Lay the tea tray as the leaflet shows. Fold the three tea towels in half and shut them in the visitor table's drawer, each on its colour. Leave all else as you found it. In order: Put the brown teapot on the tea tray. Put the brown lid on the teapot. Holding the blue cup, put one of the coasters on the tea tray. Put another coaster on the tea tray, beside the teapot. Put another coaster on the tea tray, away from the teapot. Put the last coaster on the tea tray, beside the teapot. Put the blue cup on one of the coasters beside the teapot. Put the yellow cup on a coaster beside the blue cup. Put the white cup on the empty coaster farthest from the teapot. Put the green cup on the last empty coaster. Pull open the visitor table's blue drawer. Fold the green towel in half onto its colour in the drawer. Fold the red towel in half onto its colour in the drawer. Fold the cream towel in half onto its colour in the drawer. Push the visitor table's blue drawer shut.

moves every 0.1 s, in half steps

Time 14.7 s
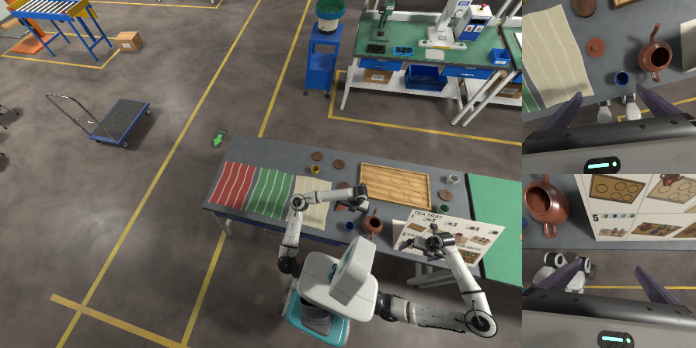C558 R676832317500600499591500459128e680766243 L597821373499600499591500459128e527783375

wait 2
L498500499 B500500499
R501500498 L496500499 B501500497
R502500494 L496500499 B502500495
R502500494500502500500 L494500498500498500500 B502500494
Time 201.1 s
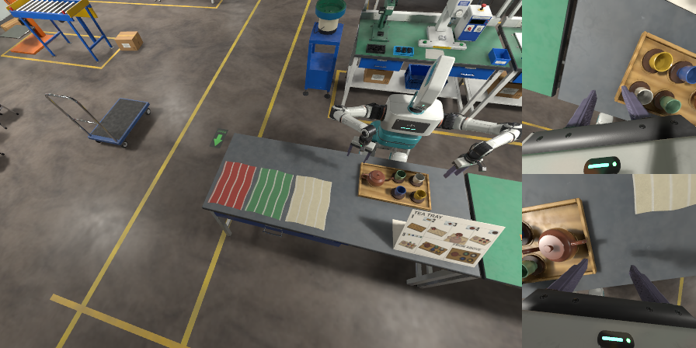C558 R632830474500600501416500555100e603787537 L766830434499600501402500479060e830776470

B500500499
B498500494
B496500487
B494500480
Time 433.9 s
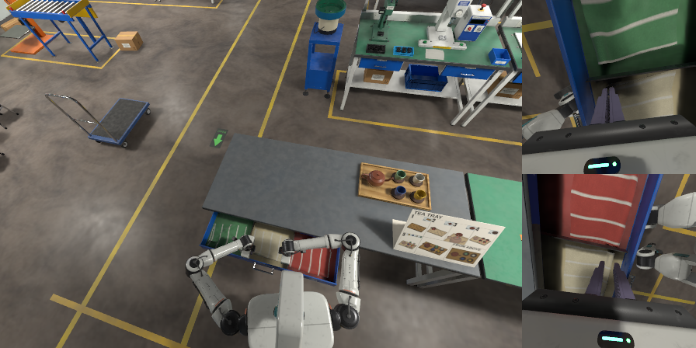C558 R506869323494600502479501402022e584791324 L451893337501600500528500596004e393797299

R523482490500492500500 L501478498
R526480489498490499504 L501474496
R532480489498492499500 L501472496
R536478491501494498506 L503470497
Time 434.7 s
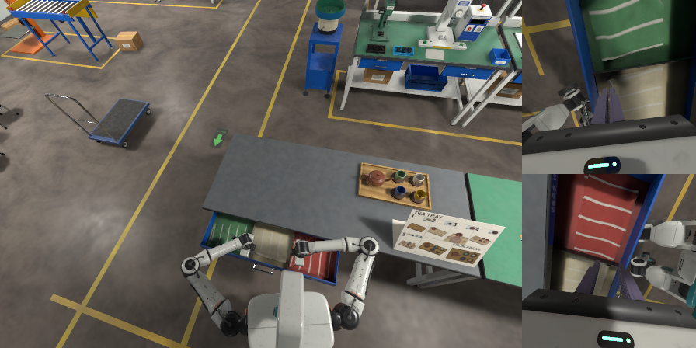C558 R524858319494600501487501401049e602785317 L452878335501600500528500596004e391789297

R552472493 L503464493
R547476491 L501466496
R535484493 L501474496
R521490496 L501484496
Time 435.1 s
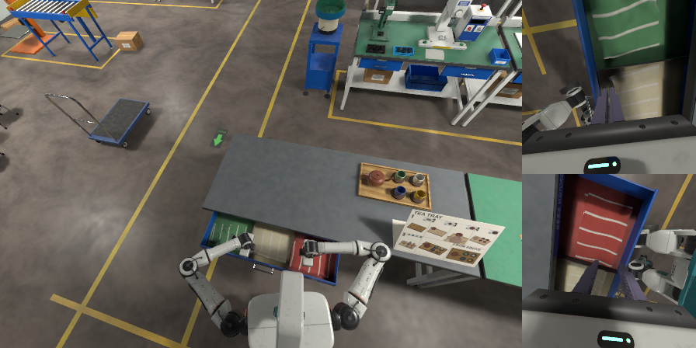C558 R533854318494600501486500401050e612783311 L453871334501600500528500596004e390786296

R510494497
R503498499
hold
hold
L504500491
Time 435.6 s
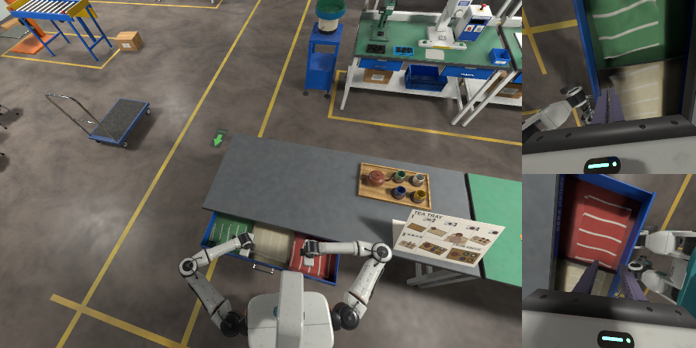C558 R534853317494600501487500401050e613783310 L453871334501600500528500596004e390786296

L507500481
L511498472
L516498461
L519496454
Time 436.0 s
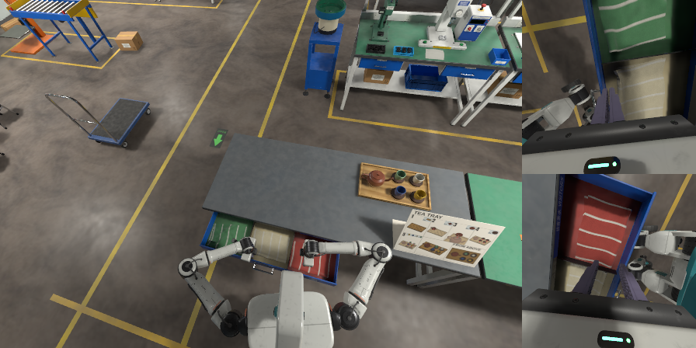C558 R534853317494600501487500401050e613783310 L456870326501600500528500596004e390786296

L521496448
L524496445
L524498445498500499500e505492504
L523502447
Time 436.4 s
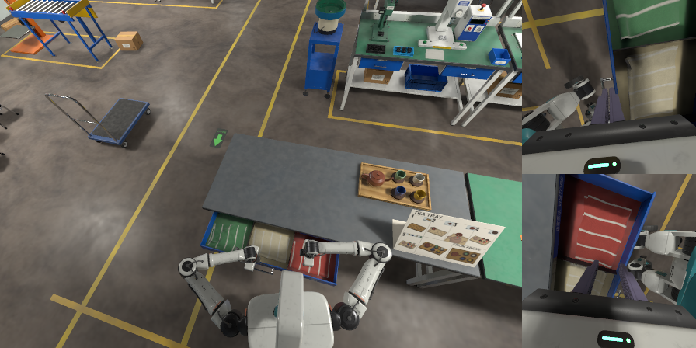C558 R534853317494600501487500401050e613783310 L461870314501600500528500596004e390785296

L522506451
L520514456
L517522462
L518528466
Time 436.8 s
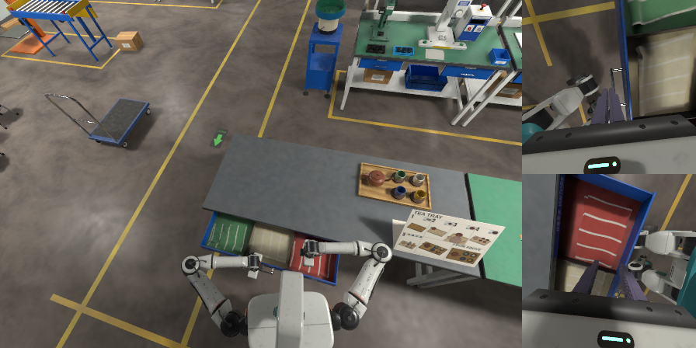C558 R534853317494600501487500401050e613783310 L465874305501600500528500596004e393787298

L516532472
L510536480
L507538488
L504538495
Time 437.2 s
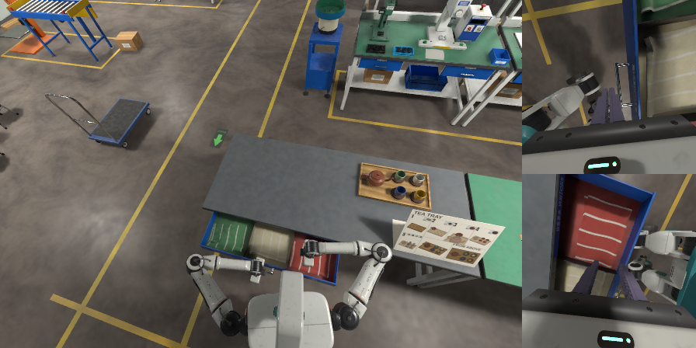C558 R534853317494600501487500401050e613783310 L467882301501600499528500596004e396792301

L502538501
L501538503
L501538503e509516506
L502532501
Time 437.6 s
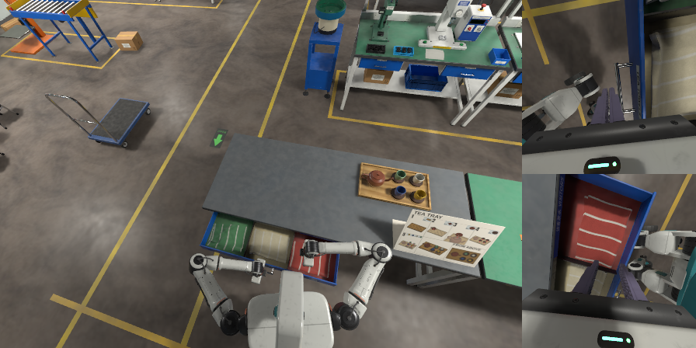C558 R534853317494600501487500401050e613783310 L468890302501600499528500596004e397797302

L500528500
L500520500
L500514500
hold
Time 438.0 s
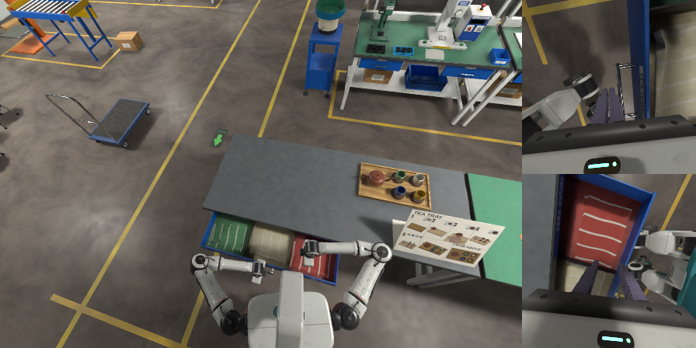C558 R534853317494600501487500401050e613783310 L468894301501600499528500596004e398799303

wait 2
L500500500
L501500503
L503500510
L503500514
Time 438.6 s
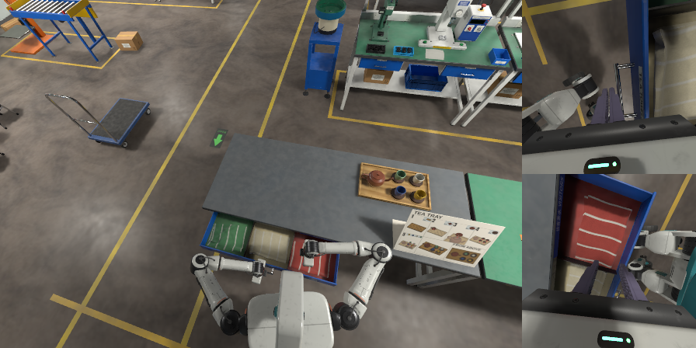C558 R534853317494600501487500401050e613783310 L468894302501600499528500596004e398799303

L502500516
L504500517
L506500524
L509500527
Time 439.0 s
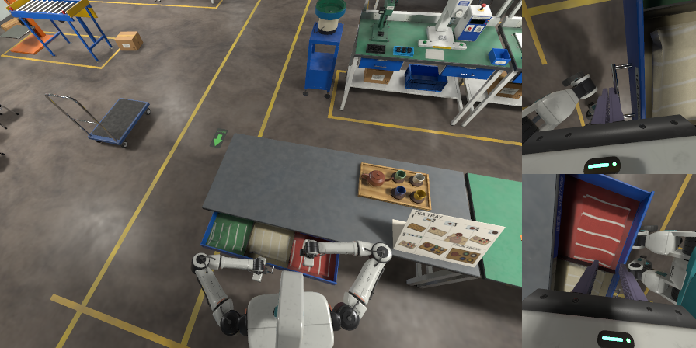C558 R534853317494600501487500401050e613783310 L469894305501600499528501596003e399799304

L509498532
L510498534
L512500539
L513500542
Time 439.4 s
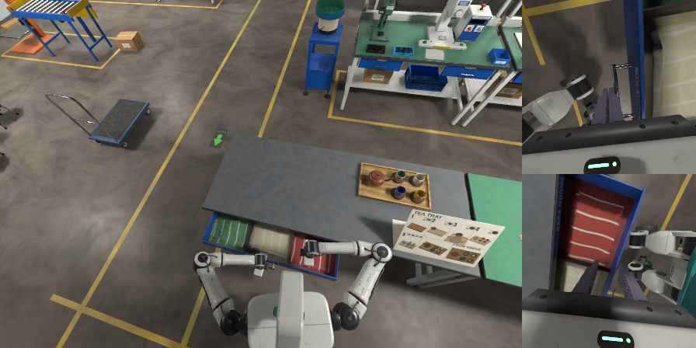C558 R534853317494600501487500401050e613783310 L471894312501600498528501596003e402799305

L513500544
L513500544
L513500544
L513500544
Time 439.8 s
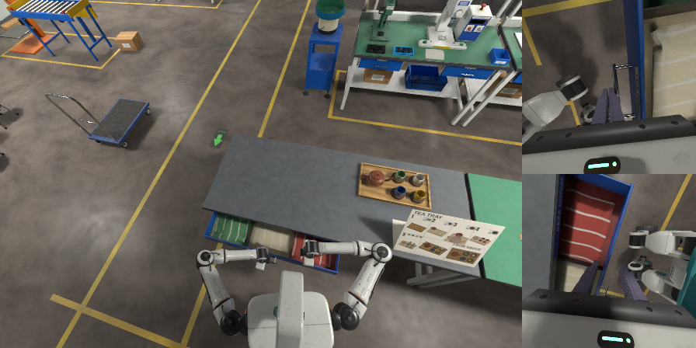C558 R534853317494600501487500401050e613783310 L473894320501600498528501596003e405799308

L511502543
L511502543
L511500543e519492512
L511500543e521492513
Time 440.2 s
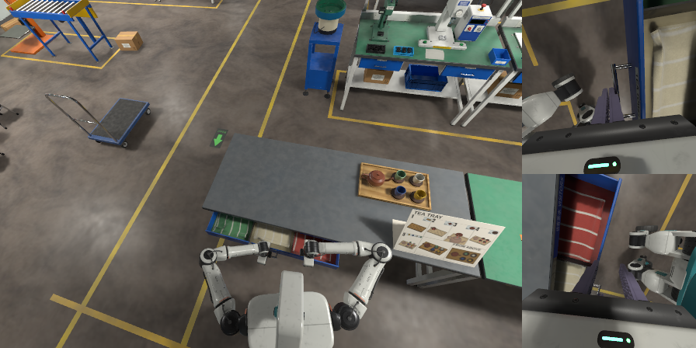C558 R534853317494600501487500401050e613783310 L476894329501600498528501596003e409799310

Re500494500 L511500543e518500509
L511500543
L513500544
L513500544
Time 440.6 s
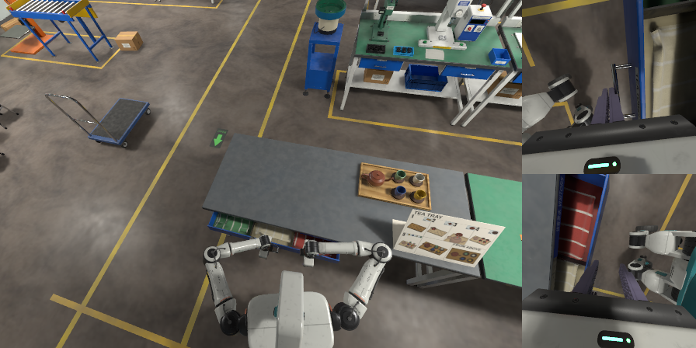C558 R534853317494600501486500401050e613782310 L478894337501600498528501596003e413799312

L511500543
L511502543
L512502541
L510502539
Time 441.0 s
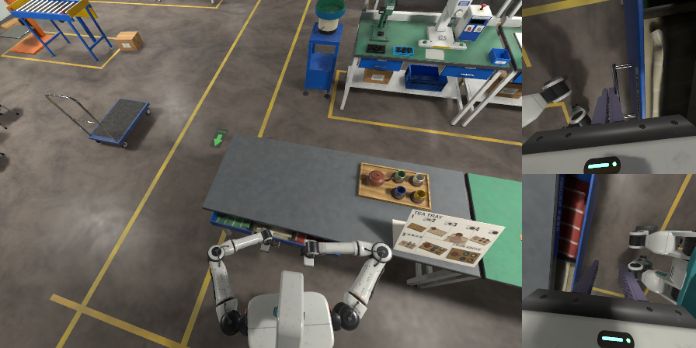C558 R534853317494600501487500401050e613782310 L480894346501600499528501596003e418800314

L508502533
L508502529
L507502526
L506502524
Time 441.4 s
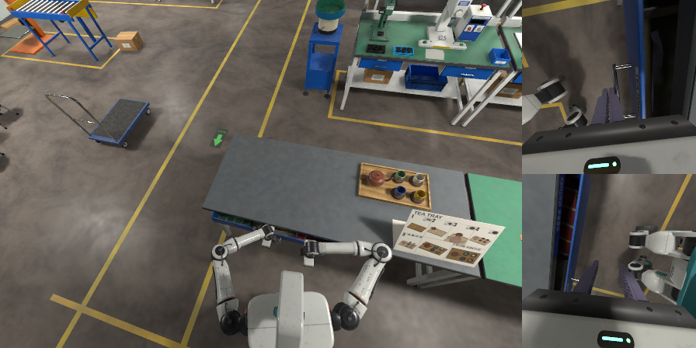C558 R534853317494600501487500401050e613782310 L482894352501600499528501596003e422801315

L506500522
L505500519
L505500519
L504500517
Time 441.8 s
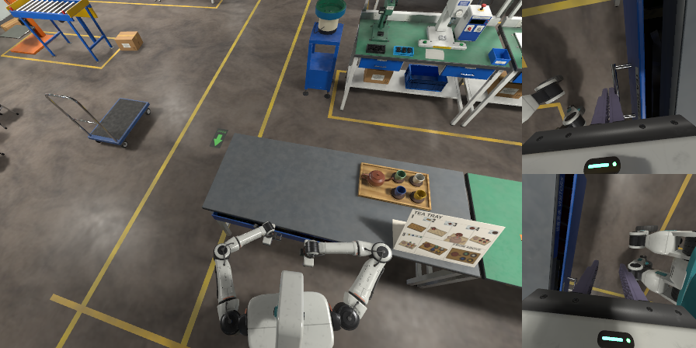C558 R534853317494600501487500401050e613782310 L483894356501600499528501596003e425802316

L503500514
L502500512
hold
hold
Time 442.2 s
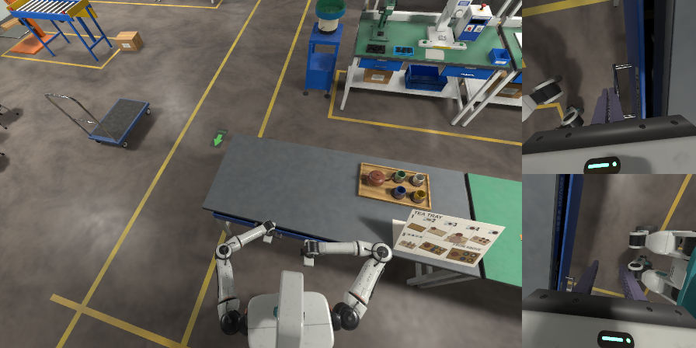C558 R534853317494600501487500401050e613782310 L484894358501600499528501596003e427802316

hold
L500500504
L501500507
L501502507
L503502508
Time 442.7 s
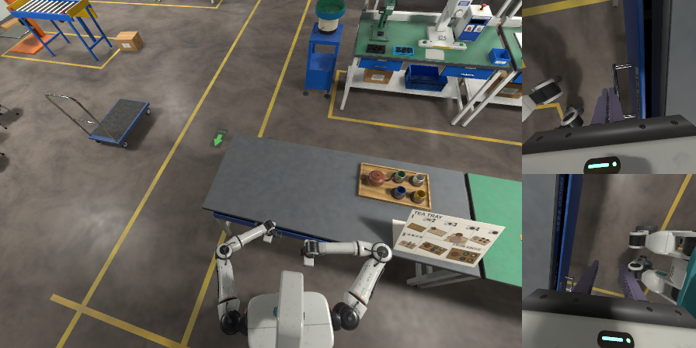C558 R534853317494600501487500401050e613782310 L484894358501600499528501596003e427802316

L503502508
L503500508
L501500507
L501500507
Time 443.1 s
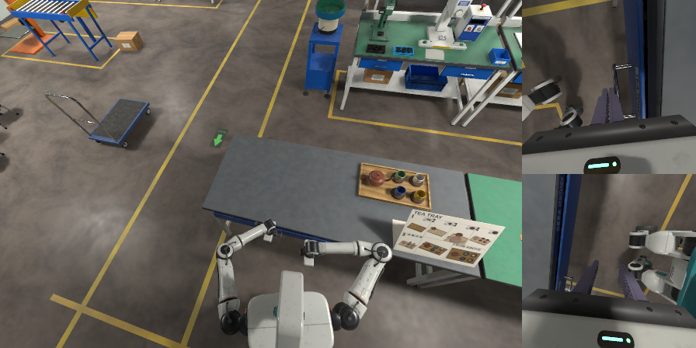C558 R534853317494600501486500401050e613782310 L484894360501600499528501596003e428802317

L501500507
L501502507
L501502509
L501500509
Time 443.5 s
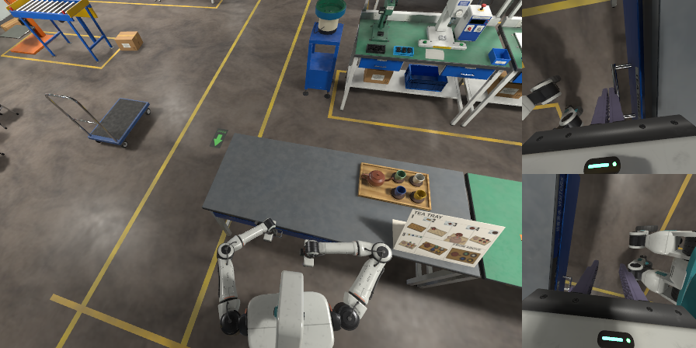C558 R534853317494600501486500401050e613782310 L485894361501600499528501596003e429803317

L501500509
L501500509
L501500509
L501500507
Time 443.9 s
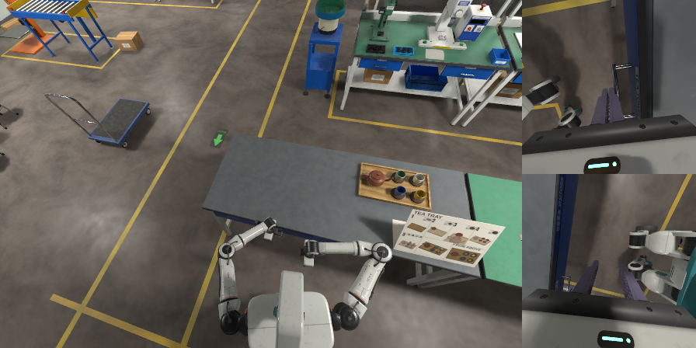C558 R534853317494600501487500401050e613782310 L485894362501600499528501596003e431803317

L503500508
L503500510
L502500512
L503502514
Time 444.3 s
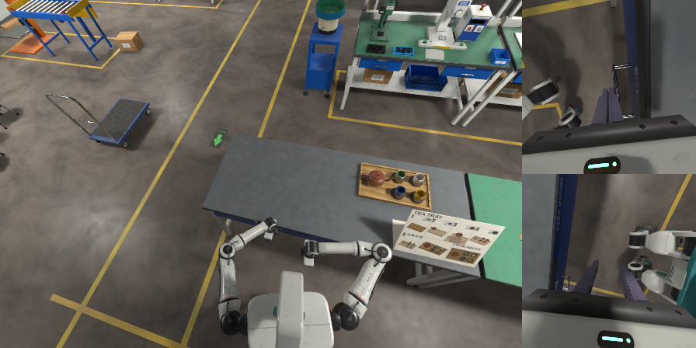C558 R534853317494600501487500401050e612782310 L485894362501600498528502596001e432803317

L500502500
L500502500503500499500
hold
hold
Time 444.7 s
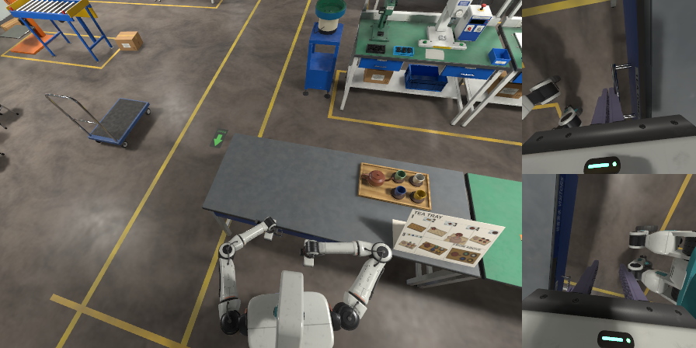C558 R534853317494600501487500401050e613782310 L485894362501600499528501596003e431803317

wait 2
R501500498 L500500500
R501500496500500500504 L497498497502500501505
L494496487
R500498496 L492496477503500499505
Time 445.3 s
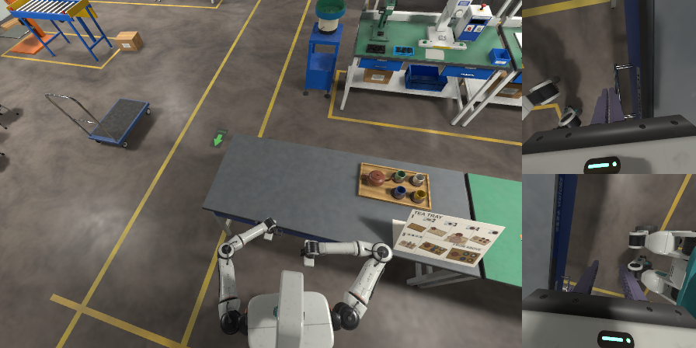C558 R534853317494600501486500401052e613782310 L485894361501600500528500596004e429802317

R500500494 L489494474
R501500492 L489488474500500500511
R503500488 L488478471
R503498488500500500505 L485466468500500500507
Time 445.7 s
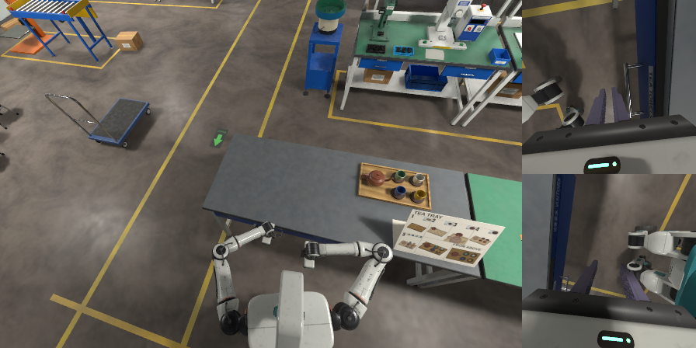C558 R534853315494600501487500401054e613782309 L482891355501600501528499596015e423800315

R504498491 L483458467
R504498491 L483454467498500499508
R503500488 L482454465
R501500487500500500505 L482454465497500501508
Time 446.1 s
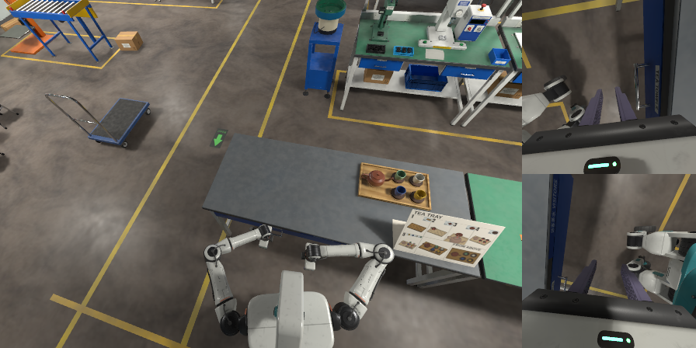C558 R535853313494600501487500401059e614782309 L478881348502600501528499596030e414793313

R502500490 L479454466497498501500
R502500490 L477452465498494499510
R502498490 L477450467499490497500
R502498490500500500505 L476448469499488497510
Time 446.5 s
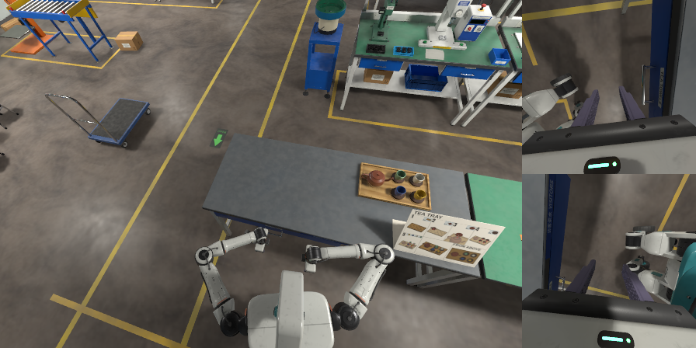C558 R535853310494600501487500401064e615782308 L473870340503600501524499597048e406788308

R504500491 L473446470499486497500
R505500493 L471446471497486497510
R503500493 L472450474497488497500e466474471
R503500493 L475458475499488497500e472478474
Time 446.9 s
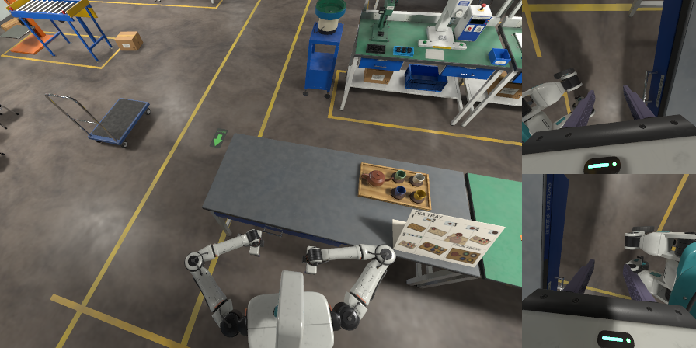C558 R536852308494600501486500401069e615782307 L467858334505600501514499599068e397782302

R502502494 L481470482498490499500e477482478
R499502497500500500505 L489482489498494499500e488488487
L496490494e497500497
L498496499500500500505e498504499
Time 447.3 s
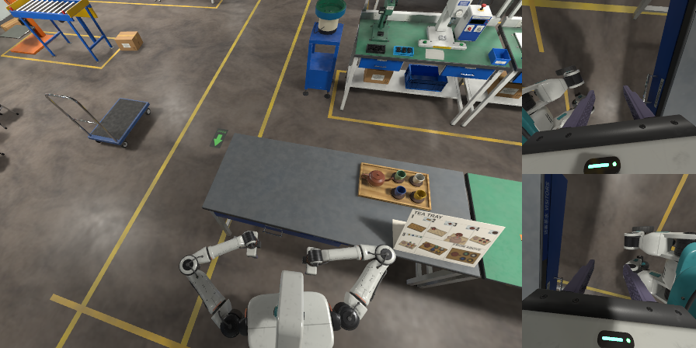C558 R536853308494600501486500401069e615782307 L464853331506600500509499600068e394780298

L500502500500500500500
R500500500498500499505 L500502500
R500500500500500500497
L500500500500500500497
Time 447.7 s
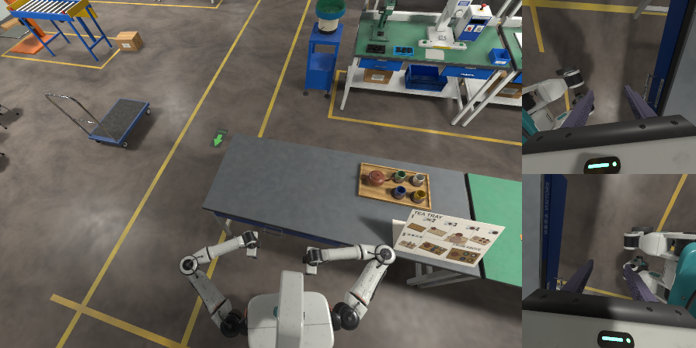C558 R536853308494600501486500401074e615782308 L464854331506600500509499600073e394780298

R501500498500500500500
hold
hold
hold
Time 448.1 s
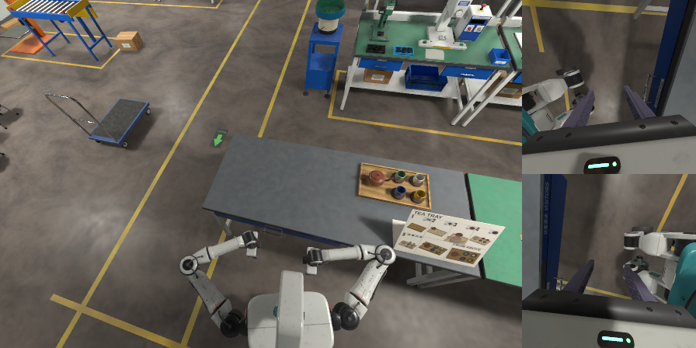C558 R536853307494600501486500401071e615782307 L464854331506600500509499600070e394780298

hold
hold
hold
hold
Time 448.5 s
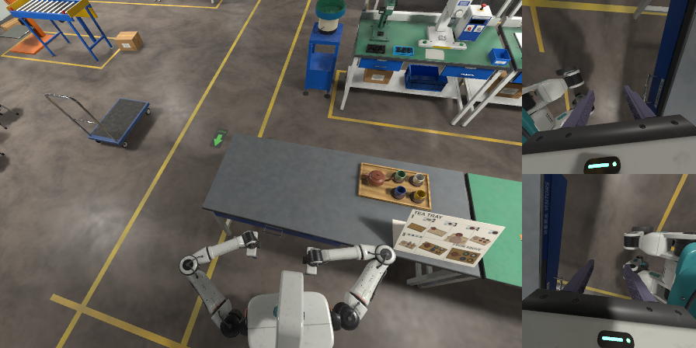C558 R536853307494600501486500401071e615782307 L464854331506600500509499600070e394780298

hold
hold
hold
hold
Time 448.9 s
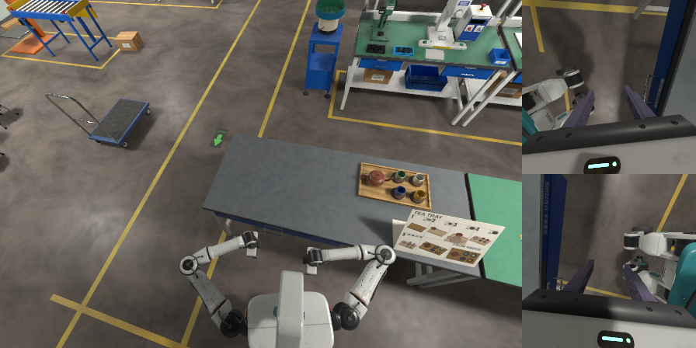C558 R536853307494600501486500401071e615782307 L464854331506600500509499600070e394780298

done
